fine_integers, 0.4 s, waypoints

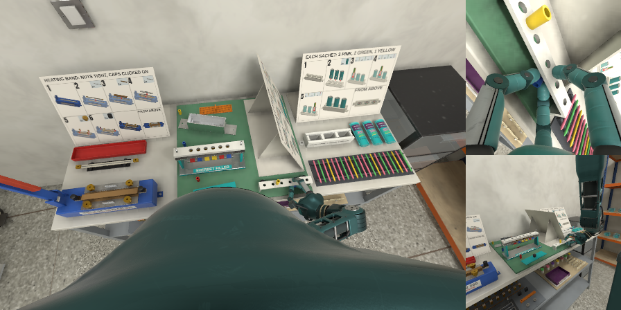R 347 -285 34, 86 16 -49, 40 -80 44, 18, tips 0 -14 152, 19 11 153, -13 7 152. Base. Head -7 62. Camera 94 -7 823, 47 -6 -88, -12 -99 0
34666,-28549,3370,24077,8997,14851,1786,0,-1444,15221,1950,1126,15294,-1277,737,15191,0,0,0,-1214,10818

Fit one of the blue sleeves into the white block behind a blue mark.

33584,-28563,3192,24131,9005,14808,279,0,-969,15017,1127,644,14959,-584,542,14934,-9,1,-5,-1212,10818
